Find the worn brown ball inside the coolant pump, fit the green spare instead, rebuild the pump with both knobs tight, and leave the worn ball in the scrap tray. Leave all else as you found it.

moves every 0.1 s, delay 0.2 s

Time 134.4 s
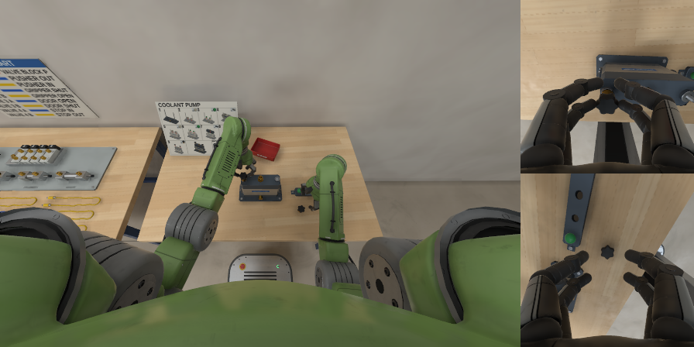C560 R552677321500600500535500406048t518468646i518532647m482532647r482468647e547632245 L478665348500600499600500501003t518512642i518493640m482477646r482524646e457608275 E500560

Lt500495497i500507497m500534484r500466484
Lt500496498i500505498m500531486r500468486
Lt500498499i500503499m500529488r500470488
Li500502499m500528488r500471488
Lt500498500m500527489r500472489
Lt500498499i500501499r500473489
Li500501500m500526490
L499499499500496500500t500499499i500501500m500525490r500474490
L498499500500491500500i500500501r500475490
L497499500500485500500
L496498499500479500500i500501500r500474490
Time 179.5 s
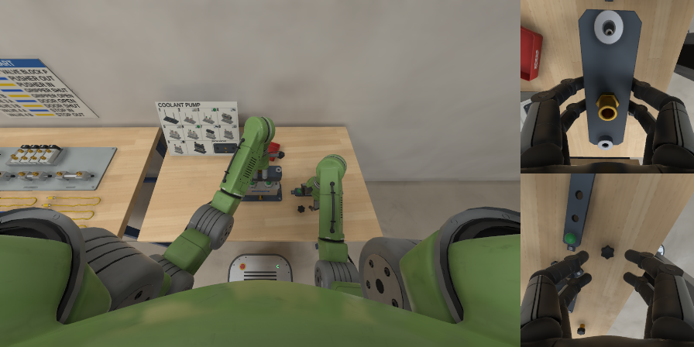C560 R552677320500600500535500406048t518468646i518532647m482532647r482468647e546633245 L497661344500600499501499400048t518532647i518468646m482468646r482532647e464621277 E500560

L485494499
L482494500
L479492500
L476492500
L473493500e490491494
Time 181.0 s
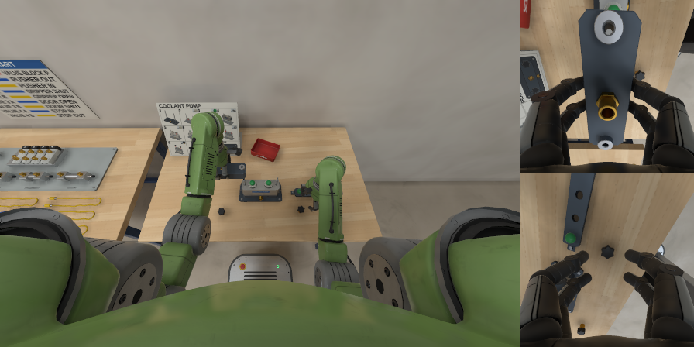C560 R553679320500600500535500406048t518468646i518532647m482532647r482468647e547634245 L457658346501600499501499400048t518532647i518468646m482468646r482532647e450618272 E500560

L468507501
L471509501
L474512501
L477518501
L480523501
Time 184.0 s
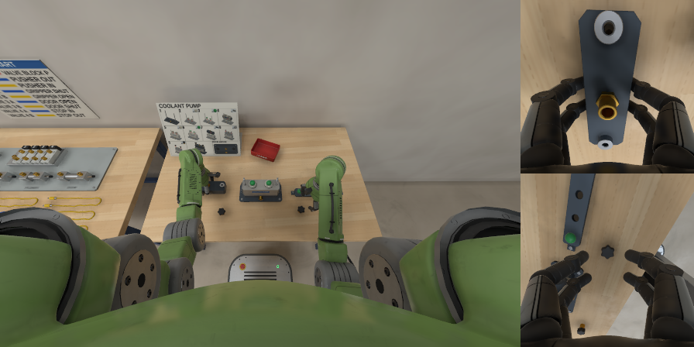C560 R553679320500600500535500406048t518468646i518532647m482532647r482468647e547634245 L429706348500600499501499400048t518532647i518468646m482468647r482532647e443634273 E500560

L501496499
L500499499
L500501499
hold
L500499499
L500498499
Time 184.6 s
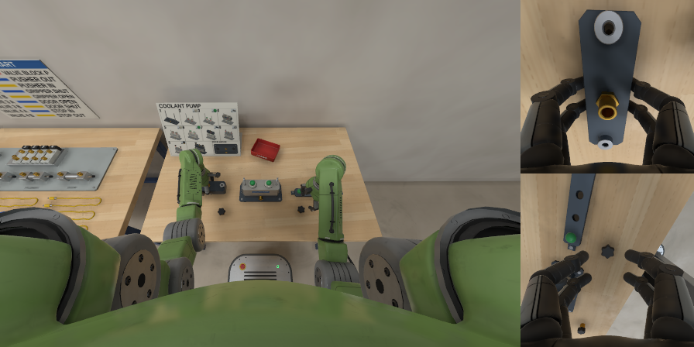C560 R553678320500600500535500406048t518468646i518532647m482532647r482468647e547633245 L429706348500600499501499400048t518532647i518468646m482468647r482532647e443634273 E500560

hold
hold
hold
hold
L500499499
hold
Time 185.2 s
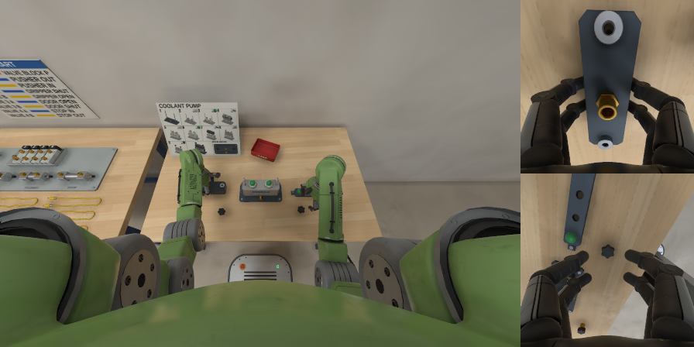C560 R553678320500600500535500406048t518468646i518532647m482532647r482468647e547633245 L429707348500600499501499400048t518532647i518468646m482468647r482532647e443634273 E500560

hold
L501497500
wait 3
L500498499
hold
L500498499
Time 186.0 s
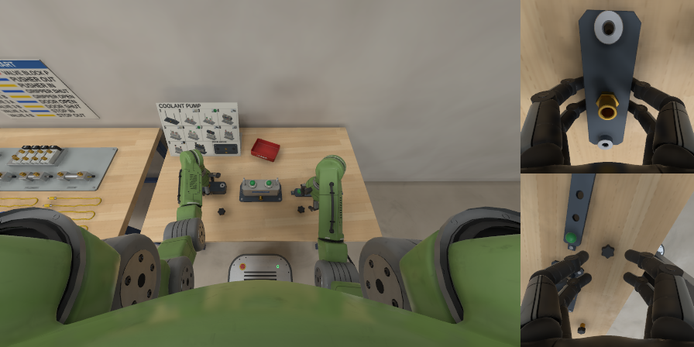C560 R553678320500600500535500406048t518468646i518532647m482532647r482468647e547633245 L429707348500600499501499400048t518532647i518468646m482468647r482532647e443634273 E500560

hold
hold
L501498499
hold
L501499498
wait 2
L501501498t500495500i500508499m500507499r500493499
Lt500501500i500501500m500501500r500499500
Li500499500m500499500r500501500
Lt500501500i500498500m500499500r500501500
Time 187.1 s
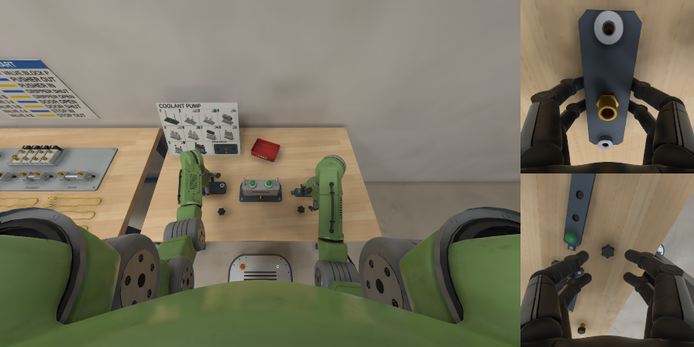C560 R553678321500600500535500406048t518468646i518532647m482532647r482468647e547633245 L429708349500600499501499400049t518533647i518468647m482468647r482533647e443634273 E500560

Lt500502500i500498500m500498500r500502500
Lt500503500i500498500m500498500r500503500
Li500498500m500497500
Lm500498500
Lt500504500i500495500m500495500r500505500
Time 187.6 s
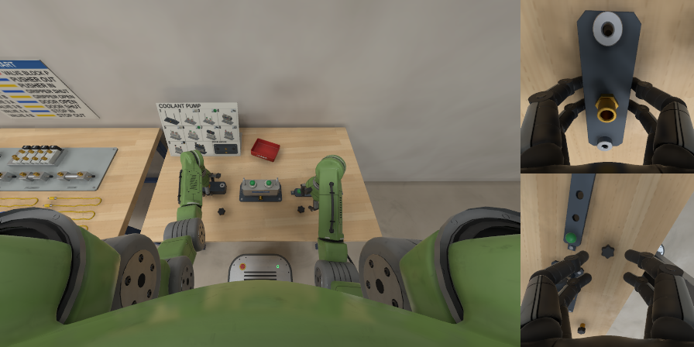C560 R552678321500600500535500406048t518468646i518532647m482532647r482468647e547633245 L429708348500600499501499400055t518536647i518465647m482465647r482535647e443634273 E500560

Lt500505500i500495500m500495500r500505500
L500498500i500495500r500505500
Lt500507500i500493500m500493500r500507500
hold
L500499499
Lt500501500
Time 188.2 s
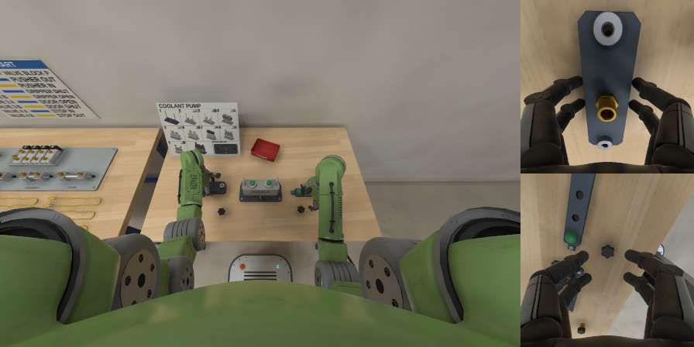C560 R552678321500600500535500406048t518468646i518532647m482532647r482468647e547633245 L429708349500600499501499400068t518542647i518458647m482458647r482542647e443634273 E500560

hold
hold
R501502499e500506502 L500497499e500507498
L500492499
R500500499 L500486498
L500480499
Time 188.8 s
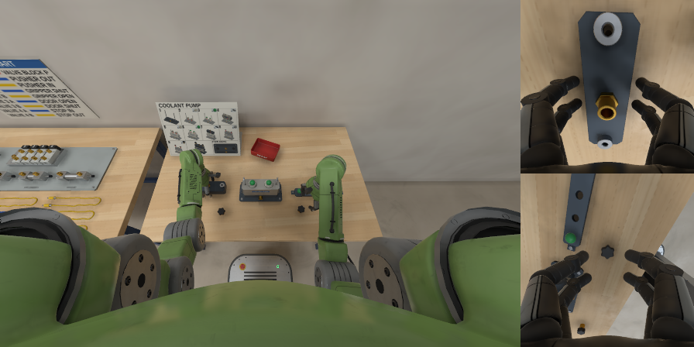C560 R553678321500600500535500406048t518468646i518532647m482532647r482468647e547633246 L429706348500600499501499400076t518546647i518454647m482454647r482546647e443633273 E500560

L500478497
L500473498
L501469499
L503466500500500500500
L507462500
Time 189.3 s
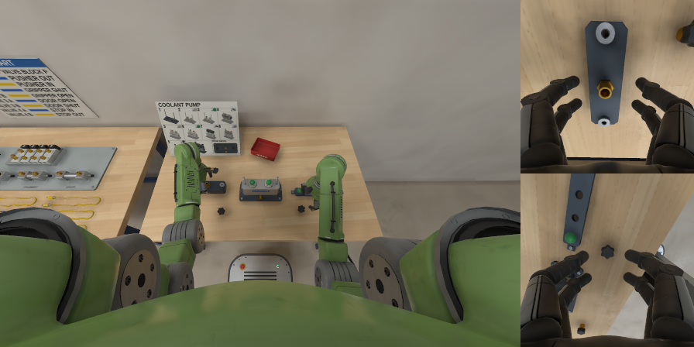C560 R553677321500600500535500406048t518468646i518532647m482532647r482468647e547633246 L429694348500600500501500400076t518546647i518454647m482454647r482546647e443632272 E500560

L511458500
L516457500
L521457499
L526460498e507479504
Re500500501 L530464497
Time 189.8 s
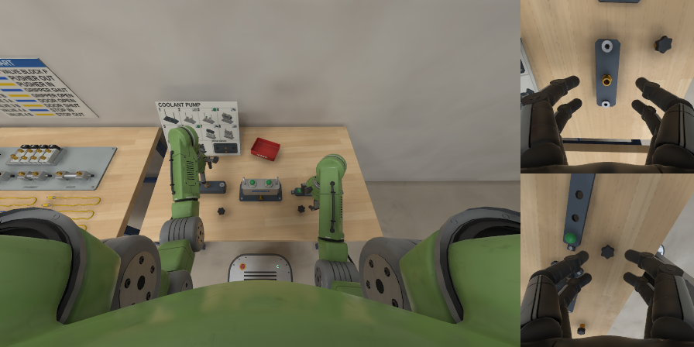C560 R553677321500600500535500406048t518468646i518532647m482532647r482468647e547633246 L435672348500600500501500400076t518546647i518454647m482454647r482546647e444627273 E500560

L534469496
L537474496e510480501
L540478496e511477499
L542483494
L545486494
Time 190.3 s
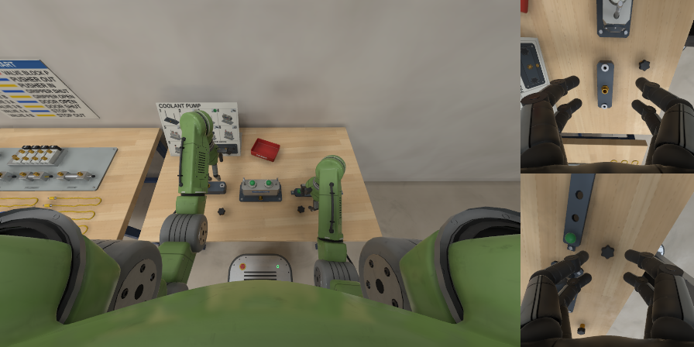C560 R553679321500600500535500406048t518468646i518532647m482532647r482468647e547635246 L452657347500600500501500400076t518546647i518454647m482454647r482546647e448619273 E500560

L547488494t500501500i500499500r500501500
L548493495e514492503
L548500495
L545509497
L542516499
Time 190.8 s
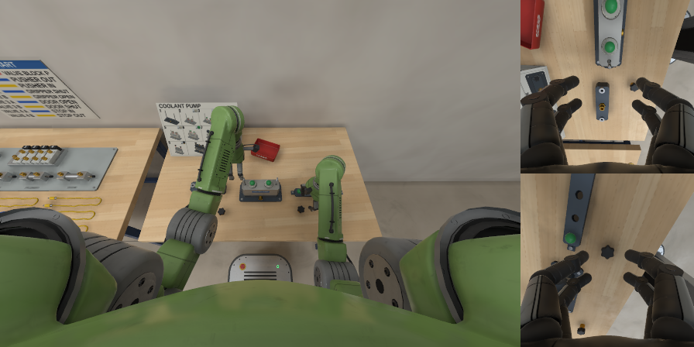C560 R553679321500600500535500406048t518468646i518532647m482532647r482468647e547635246 L477652344500600500501500400077t518547647i518454647m482454647r482546647e455613274 E500560

L535525500
L528532500
L518536499
L509536498
L503533497
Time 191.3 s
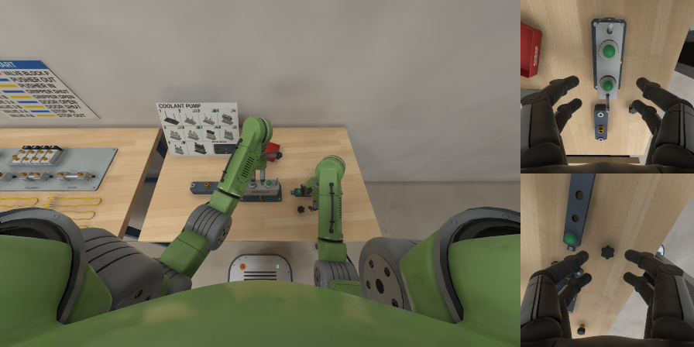C560 R552679321500600500535500406048t518468646i518532647m482532647r482468647e546635245 L496664344499600499501499400077t518547647i518454647m482454647r482547647e463619277 E500560

L500528497
L499524497501500500500
L499520498m500499500
L499516499
L498511499
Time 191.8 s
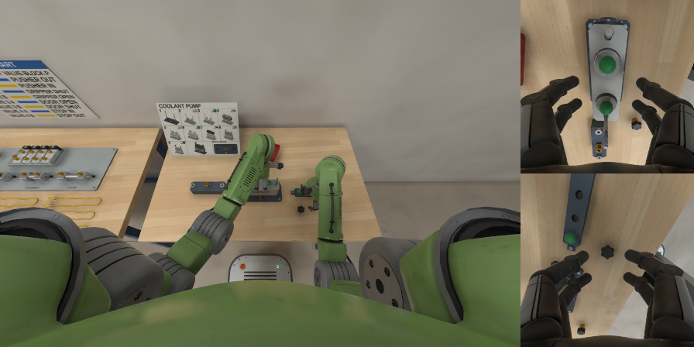C560 R552679321500600500535500406048t518468646i518532647m482532647r482468647e547635246 L498680343499600499501499400077t518547647i518454647m482454647r482547647e463627275 E500560

L498506499
hold
hold
hold
hold
hold
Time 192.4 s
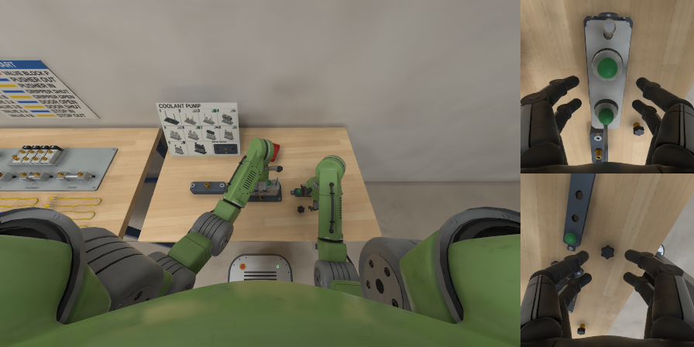C560 R552679321500600500535500406048t518468646i518532647m482532647r482468647e547635246 L498684343500600500501500400077t518547647i518454647m482453647r482547647e463629275 E500560

L499498500
L498497500
L499498499
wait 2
Re500505502 L499502499t500499500i500501500m500501500r500499500e500506501
L499504500t500496500i500506500m500506500r500494500
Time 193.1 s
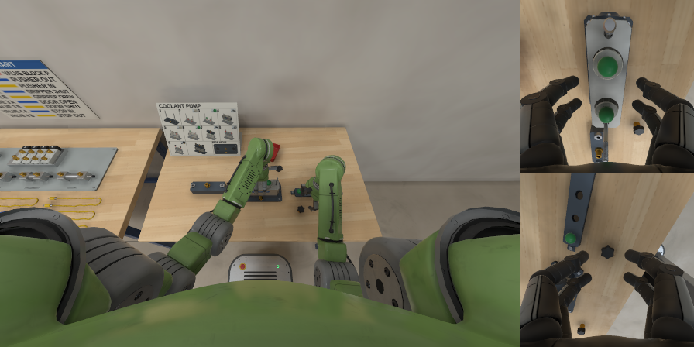C560 R552679321500600500535500406048t518468646i518532647m482532647r482468647e547635246 L497684343500600500501500400077t518547647i518454647m482453647r482547647e463629275 E500560

L499507499t500498500i500502500m500502500r500498500
L500509499t500494500i500508500m500508500r500492500
L500512499t500487499i500518498m500518498r500482498
L501511500t500498500i500503500m500503500r500497500
L500509500t500503500i500495500m500495500r500505500
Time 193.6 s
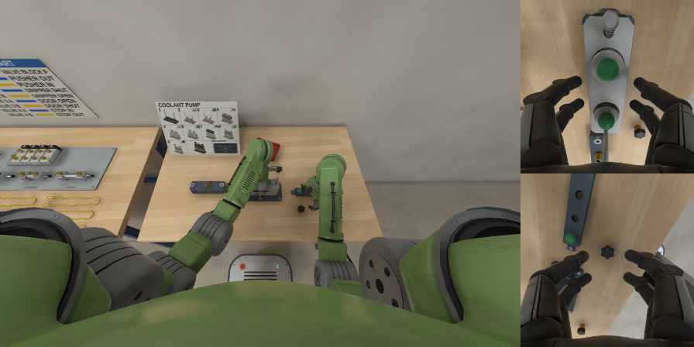C560 R552677321500600500535500406048t518468646i518532647m482532647r482468647e547635246 L498686343500600500501500400066t518542647i518460647m482459647r482541647e463630275 E500560

L499508499t500506500i500491500m500491500r500508500
L499504500i500495500m500495500r500505500
Lr500502500
hold
hold
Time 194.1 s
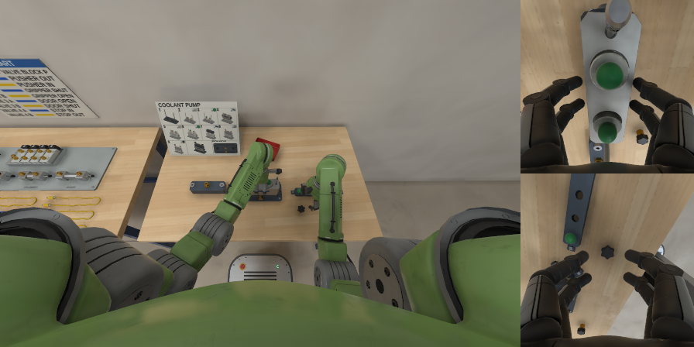C560 R552677321500600500535500406048t518468646i518532647m482532647r482468647e547635246 L498690344500600500501500400068t518542647i518458646m482458646r482542646e463631275 E500560

Lt500499500i500502500m500502500r500498500
L500500498t500492499i500512499m500512499r500488499
Lt500498500i500502500m500502500r500498500
Lt500495500i500505500m500505500r500495500
L499499499t500495501i500505501m500505501r500495501
Lt500495500i500505500m500505500r500495500
Lt500499500i500501500m500501500r500501500
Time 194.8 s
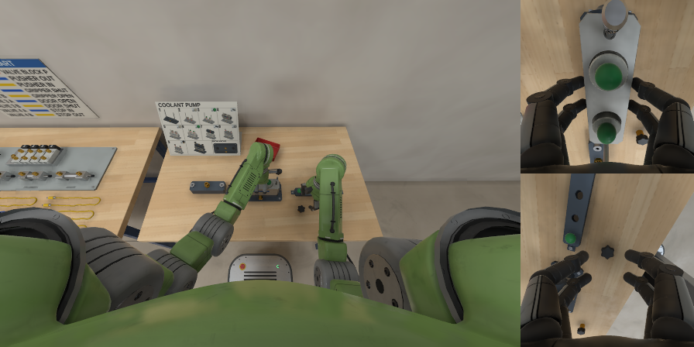C560 R552677321500600500535500406048t518468646i518532647m482532647r482468647e547635246 L498690344500600500501500400059t518538646i518463646m482463646r482537646e463631275 E500560

Lt500486497i500521495m500521495r500479495
Lt500472491i500539485m500539485r500460485
Lt500464486i500549476m500550476r500450476
Lt500467487i500546479m500546479r500454479
Lt500470489i500542482m500542482r500457482
Lt500473491i500539484m500539484r500460484
Lt500474492i500538486m500538486r500462486
Lt500475492i500536486m500536486r500464486
Li500536487m500536487r500464487
Lt500476493i500535488m500535488r500465488
L499497499
L499496499
L499494500t500476492i500534487m500534487r500466487
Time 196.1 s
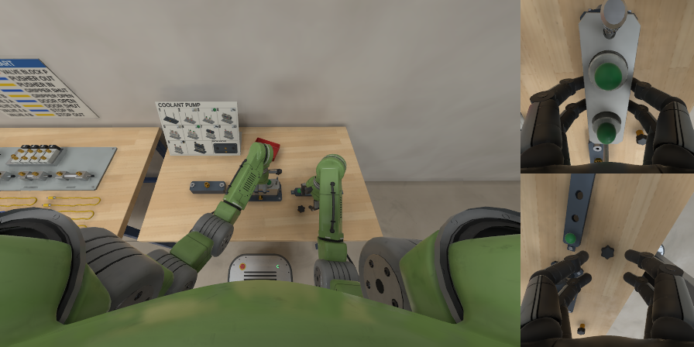C560 R552677321500600500535500406048t518468646i518532647m482532647r482468647e547635246 L498690344500600500501500400049t518533646i518467646m482467646r482533646e463631275 E500560

L499492500t500482495i500527491m500527491r500473491
L499490499t500486497i500521494m500521494r500479494
L500489499t500490498i500516496m500516496r500483496
Lt500492498i500513497m500513497r500486497
Lt500493499i500510498m500510498r500489498
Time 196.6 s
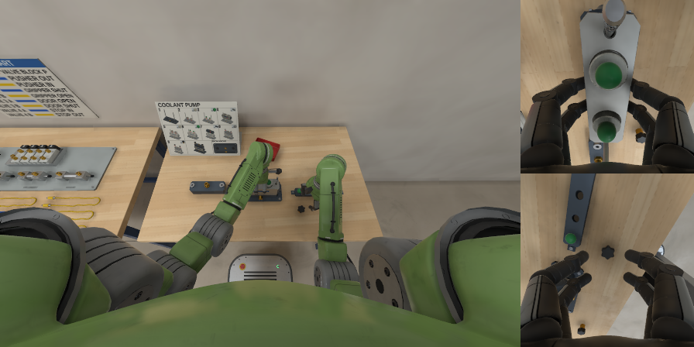C560 R552677320500600500535500406048t518468646i518532647m482532647r482468647e547634245 L497689343500600500501500400044t518530646i518471646m482471646r482530646e463631274 E500560

Lt500495499i500508498m500508498r500491498
Lt500496499i500507498m500507498r500492498
Lt500493499i500508499m500508499r500490498
L499503499t500497499i500504499m500504499r500495499
L498505499t500503500i500497500m500497500r500502500
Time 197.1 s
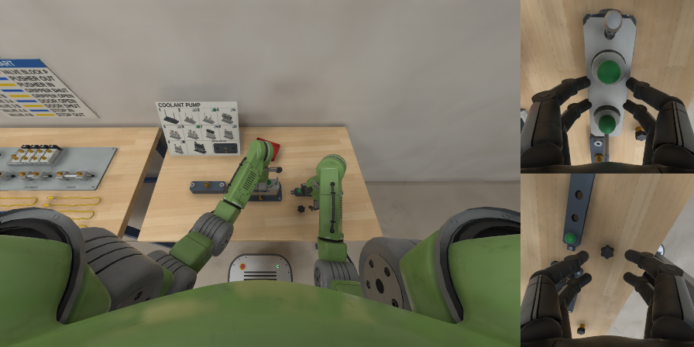C560 R552677321500600500535500406048t518468646i518532647m482532647r482468647e547635246 L498687344500600500501500400045t518531646i518470646m482470646r482531646e463630275 E500560

L498505499t500507500i500492500m500492500r500507500
Lt500507500i500491500m500491500r500507500
L499503499r500506500
L499503498r500503500
L500503498r500501500
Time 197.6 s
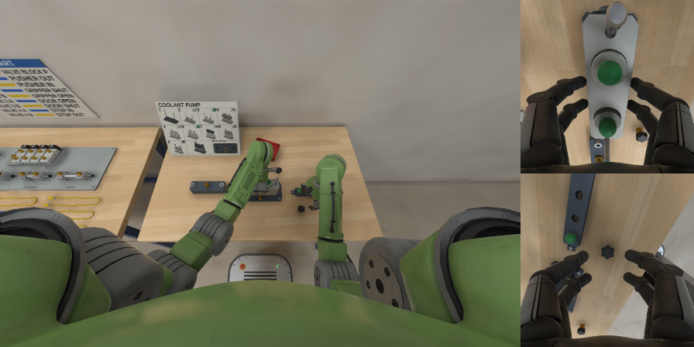C560 R552677321500600500535500406048t518468646i518532647m482532647r482468647e547635246 L497688344500600500501500400059t518538646i518463646m482463646r482538646e463631275 E500560

L500503498
L500502499
hold
hold
hold
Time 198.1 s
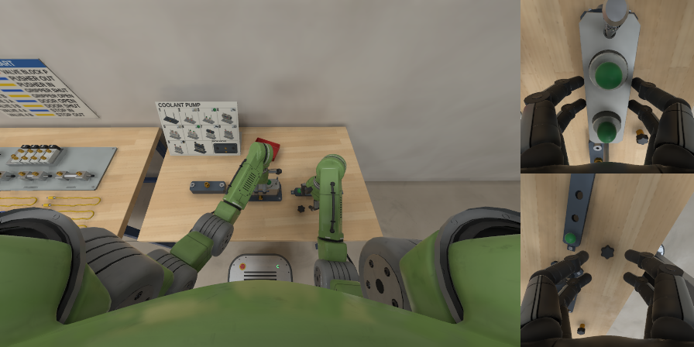C560 R552677321500600500535500406048t518468646i518532647m482532647r482468647e547635246 L498690344500600500501500400062t518539646i518461646m482461646r482539646e463631275 E500560

Lt500495500i500505500m500505500r500495500
hold
Lt500495500m500505500r500495500
Lt500495500i500505500m500505500r500495500
Lt500501500r500500501
Lt500494499i500509499m500509499r500491499
Lt500479495i500529492m500529492r500470491
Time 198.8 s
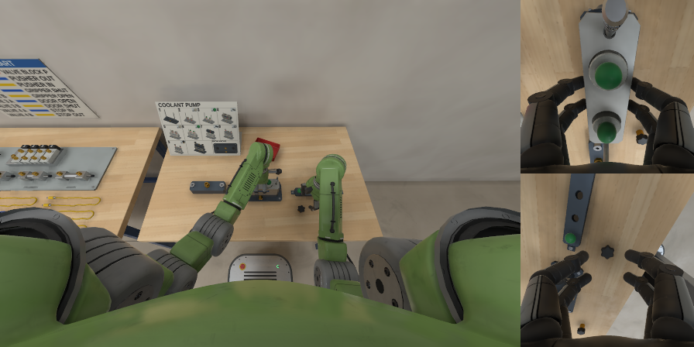C560 R552677321500600500535500406048t518468646i518532647m482532647r482468647e547635246 L498690344500600500501500400054t518536647i518466646m482466646r482536647e463631275 E500560

Lt500466488i500544481m500545481r500453479
Lt500463485i500548476m500549476r500449475
Li500548476
Lr500451476
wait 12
L500498499
L500496499
L500495499
L500493499
L500491499
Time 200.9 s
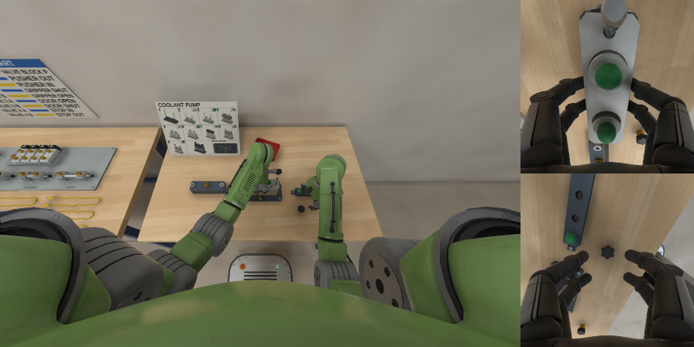C560 R552677321500600500535500406048t518468646i518532647m482532647r482468647e547635246 L498690343500600500501500400049t518532646i518468646m482468646r482532646e463631274 E500560

L500489499
L500490499
L500492499
L500490499
hold
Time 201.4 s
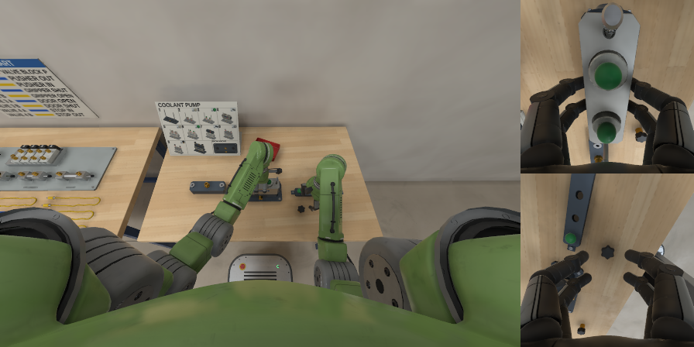C560 R552677320500600500535500406048t518468646i518532647m482532647r482468647e547634245 L498688343500600500501500400049t518532646i518467646m482468646r482532646e463631274 E500560

hold
hold
hold
hold
hold
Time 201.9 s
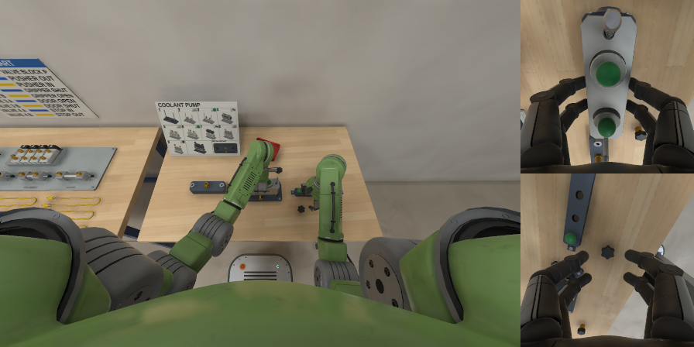C560 R552677320500600500535500406048t518468646i518532647m482532647r482468647e547634245 L498687343500600500501500400049t518532646i518467646m482468646r482532646e463630274 E500560

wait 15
L499496499
L499497499
L499498498
L499502498t500473491i500539485m500539485r500461485
L499502498t500490498i500514497m500514497r500486497
Lt500501500i500499500m500499500r500500501
Lt500501500i500499500m500499500r500501500
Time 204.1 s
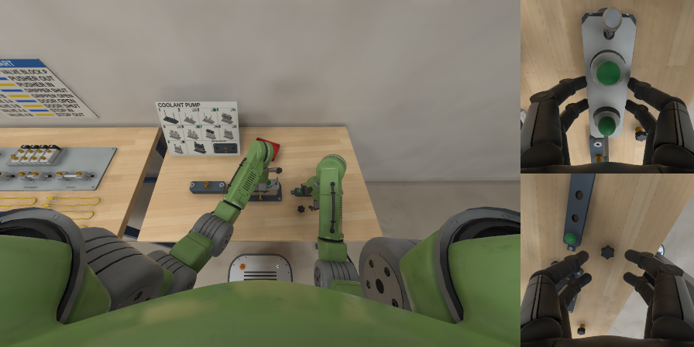C560 R552677320500600500535500406048t518468646i518532647m482532647r482468647e546635246 L498687343500600500501500400049t518533646i518468646m482468646r482533646e463631274 E500560

Lt500502500i500499500m500499500r500502500
Lt500502500i500499500m500499500r500502500
Lt500505500i500495500m500495500r500505500
Lt500511500i500488500m500488500r500511500
hold
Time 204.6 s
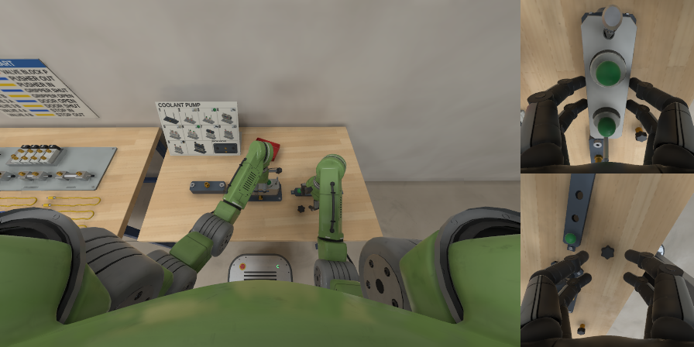C560 R552678321500600500535500406048t518468646i518532647m482532647r482468647e546635246 L497688343500600500501500400055t518536646i518464646m482464646r482536647e463631274 E500560

L500499499i500493500r500507500
hold
Lm500499500
hold
hold
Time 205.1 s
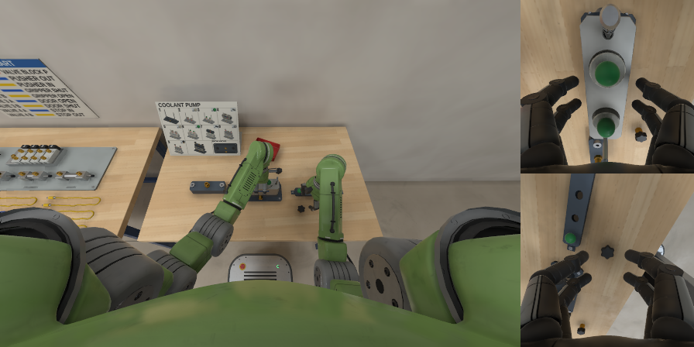C560 R552677321500600500535500406048t518468646i518532647m482532647r482468647e547635246 L498688343500600500501500400077t518546646i518453646m482453646r482546647e463631274 E500560

Rt500498501i500502501m500502501r500498501
Rt500488503i500512503m500512503r500488503
Rt500474504i500527503m500527503r500473503
Rt500468500i500535499m500535499r500465499
Rt500473498i500530497m500530497r500470497
Rt500483496
Rr500493498
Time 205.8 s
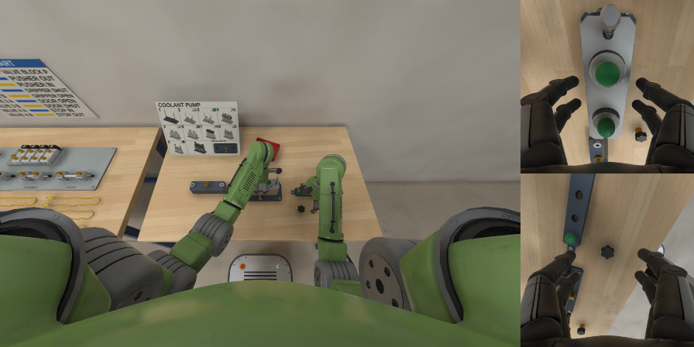C560 R552677321500600500535500406098t518443650i518557650m482557650r482443650e547635246 L498688343500600500501500400077t518546646i518453646m482453646r482546647e463631274 E500560

Ri500502499m500502499
hold
L499495499
L499489500
L499481500
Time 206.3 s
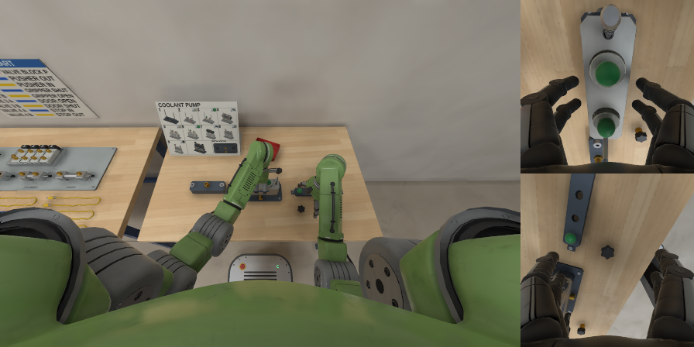C560 R552677321500600500535500406126t518426646i518574647m482574647r482426647e547635246 L498688343500600500501500400077t518546646i518453646m482453646r482546647e463631274 E500560

L498474500
L497471500
L497471501
L499473501
L500476501
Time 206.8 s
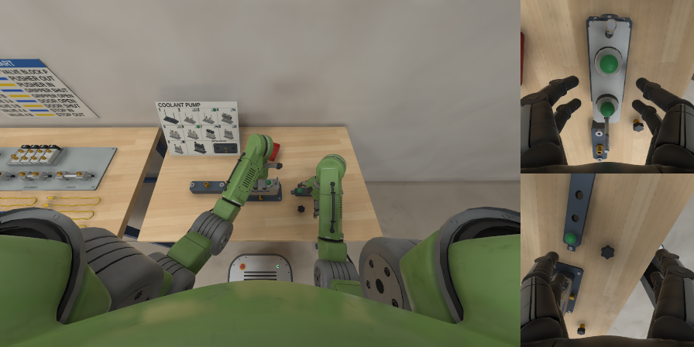C560 R552677321500600500535500406126t518426646i518574647m482574647r482426647e547635246 L497678344500600500501500400077t518546646i518453646m482453646r482547647e463628275 E500560

L500483500499503500500
L500492499499506500500
L499496499500511500500
L498497498500517500500
L497497498500523500500
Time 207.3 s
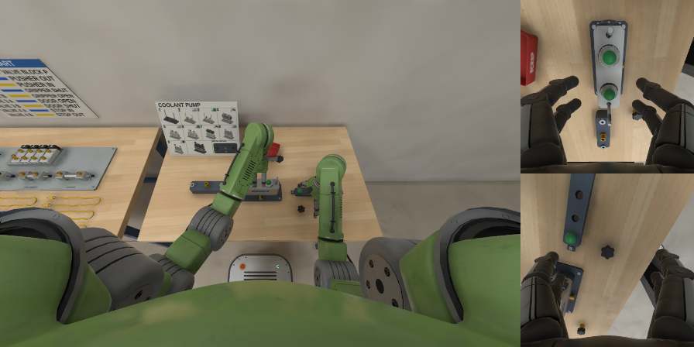C560 R552677321500600500535500406126t518426646i518574647m482574647r482426647e547635246 L497667345500600500496500400077t518546646i518453646m482453646r482547647e463623277 E500560

L496496499500527500500
R499498499t500503501i500497501m500497501r500503501 L495496499500529500500e498491499
R498496500500501500500t500508503i500489504m500489504r500511504 L495496499500530500500
R497493501500502500500t500504500i500496500m500496500r500504500 L495497499500530500500
R496490502500502500500t500509502i500486503m500486503r500514503 L495498499500530500500
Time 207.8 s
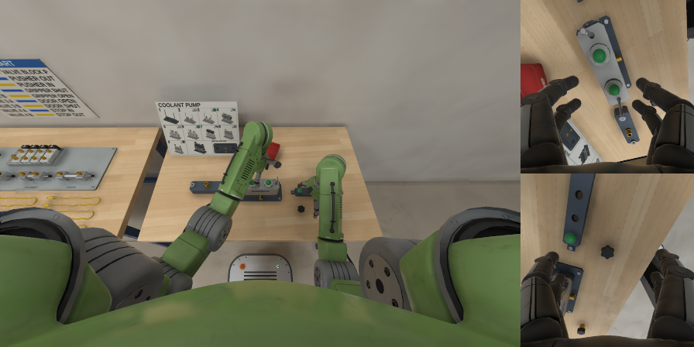C560 R552678321500600500535500406126t518426647i518574647m482574647r482427647e547635246 L495666344500600499455499411077t518546646i518453646m482453646r482547647e463621276 E500560

R494487504500502500500t500498499i500504498m500504498r500496498 L495498499500529500500
R492485506500503500500t500499500i500500499m500500499r500500499 L495497499500529500500
R489484508500504500500t500510502i500485502m500485502r500515502 L495498498500530500500
R486483509500504500500t500500498i500502498m500502498r500498498 L495498498500530500500
R484483510500504500500t500502498i500501498m500501498r500499498e499485512 L495498499500529500500
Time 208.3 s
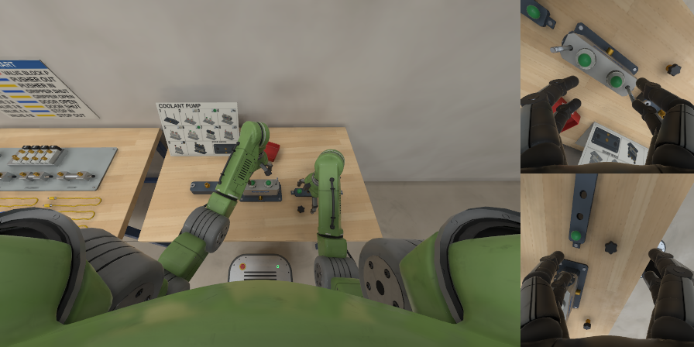C560 R550673323500600500531500405118t518432648i518566648m482566648r482434648e547632249 L493666344500600500415500448077t518546646i518453646m482453646r482547647e462619276 E500560

R483484511500505500500t500504500i500496500m500496500r500504500 L494498499500529500500
R483487512500505500500t500501500i500502499m500502499r500498499e498483513 L494499498500530500500e497491497
R481490514500505500500t500503500i500498500m500498500r500502500 L494499499500530500500
R480492514500505500500t500512500i500484501m500484501r500516501e496486515 L494499499500530500500
R479493513501504501500t500501499i500502499m500502499r500498499 L495499499500529500500
